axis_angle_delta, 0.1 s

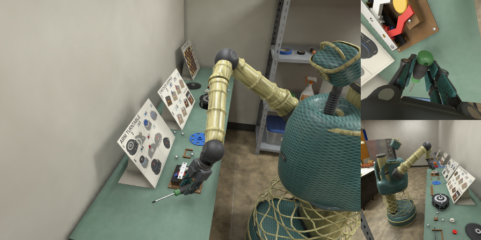R 693 185 84, 43 -4 -90, -42 88 -24, 32. Base. Camera 725 900 885, -1 -84 -53, -100 2 -2

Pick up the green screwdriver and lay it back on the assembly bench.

position: -0.4 3.6 -2.3; rotation: 0.60 0.22 -0.77 14.2; gripper: 0.2
base: 0.0 0.0 0.0
